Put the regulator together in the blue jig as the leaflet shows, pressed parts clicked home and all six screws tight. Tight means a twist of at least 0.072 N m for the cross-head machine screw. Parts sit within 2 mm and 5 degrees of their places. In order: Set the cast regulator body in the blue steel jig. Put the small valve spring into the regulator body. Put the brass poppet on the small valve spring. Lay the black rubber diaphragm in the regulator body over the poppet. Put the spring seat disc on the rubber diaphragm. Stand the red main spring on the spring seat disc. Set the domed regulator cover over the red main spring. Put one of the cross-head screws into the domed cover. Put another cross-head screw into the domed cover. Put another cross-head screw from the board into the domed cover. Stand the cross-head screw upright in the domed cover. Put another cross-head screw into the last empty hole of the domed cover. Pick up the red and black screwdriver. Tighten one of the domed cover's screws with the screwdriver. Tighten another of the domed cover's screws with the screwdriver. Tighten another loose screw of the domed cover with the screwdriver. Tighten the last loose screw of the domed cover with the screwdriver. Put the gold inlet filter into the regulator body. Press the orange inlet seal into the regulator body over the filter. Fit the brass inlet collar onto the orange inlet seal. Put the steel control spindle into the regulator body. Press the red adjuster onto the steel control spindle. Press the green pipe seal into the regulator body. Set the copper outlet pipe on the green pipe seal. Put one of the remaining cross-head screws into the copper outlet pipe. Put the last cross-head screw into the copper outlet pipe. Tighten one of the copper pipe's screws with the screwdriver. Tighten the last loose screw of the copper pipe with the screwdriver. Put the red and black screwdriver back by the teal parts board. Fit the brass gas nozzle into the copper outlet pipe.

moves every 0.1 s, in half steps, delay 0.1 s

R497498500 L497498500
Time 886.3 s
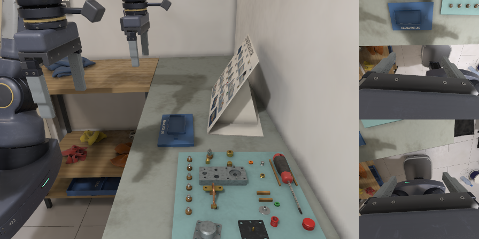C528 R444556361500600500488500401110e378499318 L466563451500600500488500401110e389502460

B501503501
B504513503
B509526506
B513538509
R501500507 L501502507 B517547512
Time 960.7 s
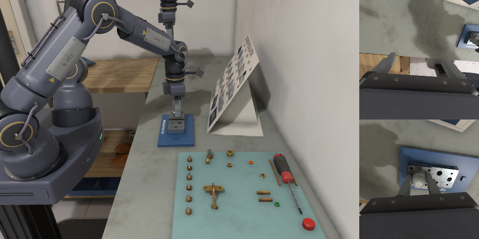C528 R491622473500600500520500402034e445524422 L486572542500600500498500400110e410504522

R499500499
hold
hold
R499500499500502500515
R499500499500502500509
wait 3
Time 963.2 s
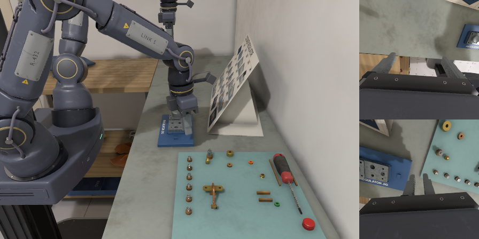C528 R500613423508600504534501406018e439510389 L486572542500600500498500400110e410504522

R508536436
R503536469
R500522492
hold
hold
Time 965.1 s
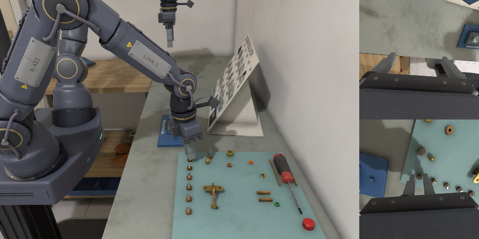C528 R501626412509599504536500407018e444514384 L486572542500600500498500400110e410504522

R499500499
hold
R499498499501500499489
hold
hold
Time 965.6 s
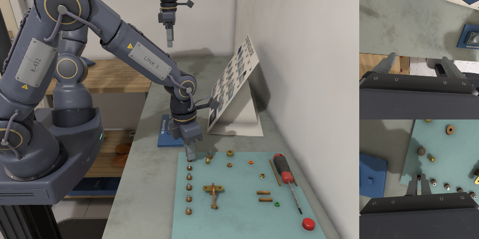C528 R502627412510599504536500407008e444514384 L486572542500600500498500400110e410504522

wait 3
R499482499
R497464500500498500500
R497434506500492500500
R497420517500488500500
R495430549500484500500
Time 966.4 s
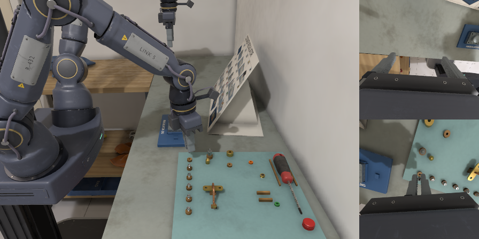C528 R502617412510599505540500408008e441512382 L486572542500600500498500400110e410504522

R491454582500482500500
R489478603500482500500
R489490606500484500500
R491498607500484500500
R489498609500484500500
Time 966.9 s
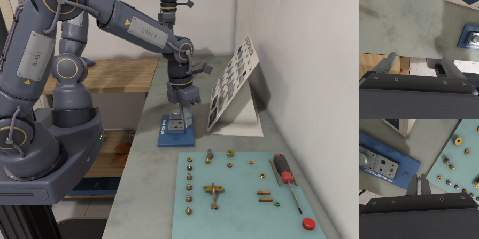C528 R500609438509599506554500416008e440511393 L486572542500600500498500400110e410504522

R489500606500484500500
R489500606501486499500
R489500606501484499500
R489504603501484499500
R489518600501486501500
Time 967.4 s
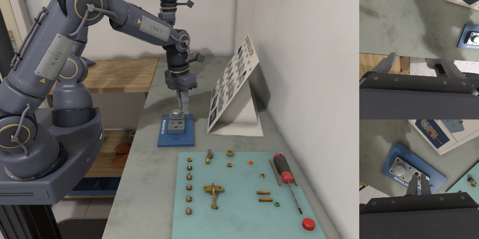C528 R498609463508599507564500423008e444516405 L486572542500600500498500400110e410504522

R491532588501488501500
R494538554
R497534523
R499522501501500499500
hold
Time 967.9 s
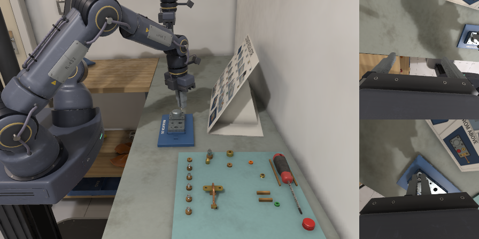C528 R496617478507599507569500428008e448524418 L486572542500600500498500400110e410504522

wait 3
R499498499
hold
R499502499
R499508499
R497510497
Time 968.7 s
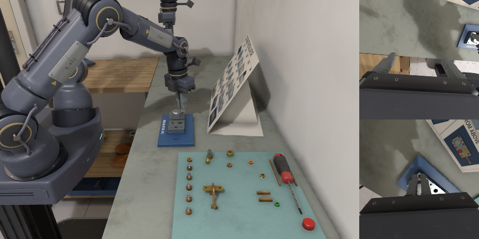C528 R496618478507599508569500428008e448525419 L486572542500600500498500400110e410504522

R497510497
R499508499
R499510499
R499498499
R497498497
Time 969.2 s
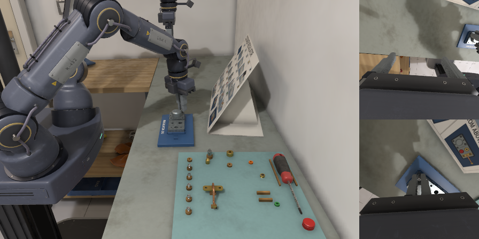C528 R497620478508599508569500428008e449525419 L486572542500600500498500400110e410504522

hold
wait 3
R499496499
R499494499
R499492499
R497494497
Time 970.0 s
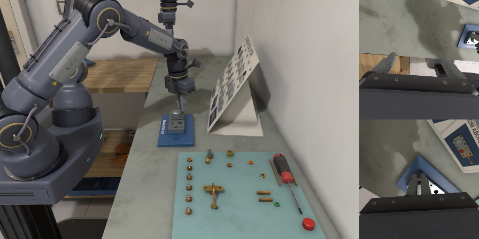C528 R496619478507599508569500428008e449525419 L486572542500600500498500400110e410504522

R497500497
R497506497
R499508499
R499508499
R499510499
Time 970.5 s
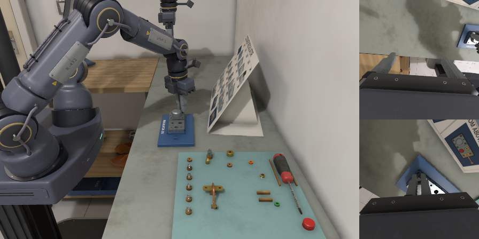C528 R496620478507599508569500428008e449525419 L486572542500600500498500400110e410504522

R499498499
R497498497
hold
hold
hold
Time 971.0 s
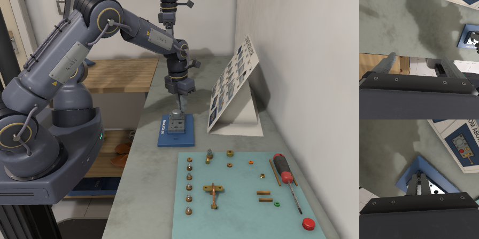C528 R496620478507599508569500428008e449525419 L486572542500600500498500400110e410504522

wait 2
R499494499
R497490497501500499500
R497490497509500494500
R499496496513500490500
R500502497511500492500
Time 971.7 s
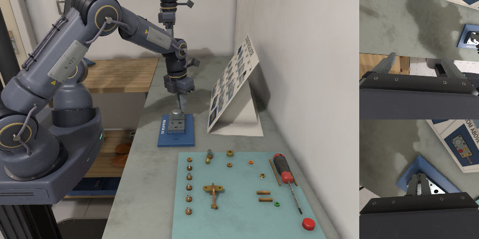C528 R496619478510599511569501428008e448524418 L486572542500600500498500400110e410504522

R499506499
R499508499
R499510499
R499498499
R497498497
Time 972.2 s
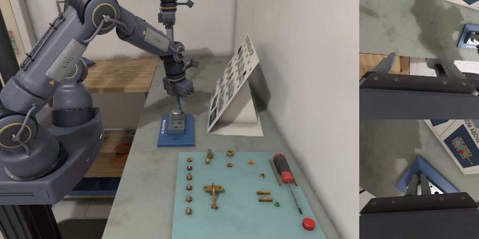C528 R497620478513598515569502428008e448522416 L486572542500600500498500400110e410504522

hold
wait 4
R499500499
R499504499
R499508499
R497512497
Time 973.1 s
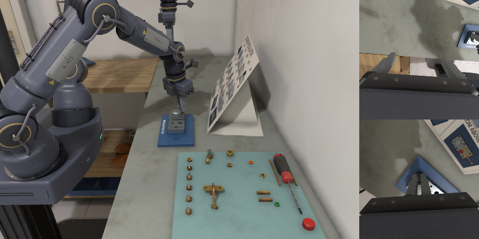C528 R496620478512598515569502428008e448522416 L486572542500600500498500400110e410504522

R497514497
R499498499500500500500
R497496497
hold
hold
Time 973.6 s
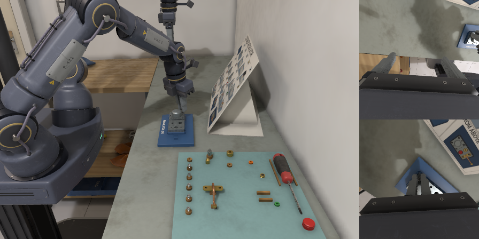C528 R497620478513598515569502428008e448523416 L486572542500600500498500400110e411504522

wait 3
R497496497
R497490497499500501500
R499490499
R500494500
R500502500
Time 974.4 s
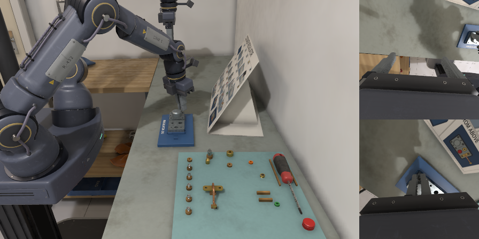C528 R497619478512598514569502428008e447522416 L486572542500600500498500400110e410504522

R499506499
R499508499
R499510499
R499510499
R499510496
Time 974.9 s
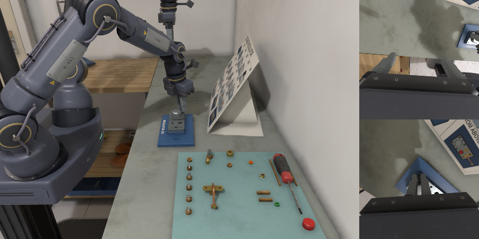C528 R497620478512598514569502428008e448523416 L486572542500600500498500400110e410504522

R497498497
hold
hold
hold
R499498499
hold
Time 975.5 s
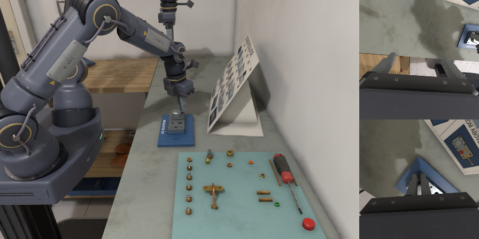C528 R497620478512598514569502428008e448523416 L486572542500600500498500400110e410504522

R499500499
R499502499
R497506497
R497508497
R497510497
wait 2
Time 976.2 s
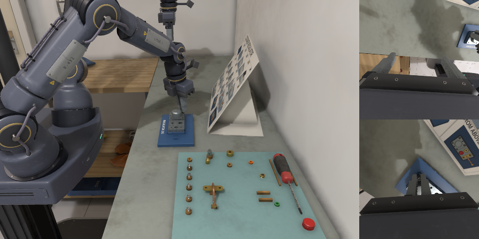C528 R497621478513598515569502428008e448523416 L486572542500600500498500400110e411504522

R497498497500500500500
hold
R497498497
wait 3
R497496497
R497492497
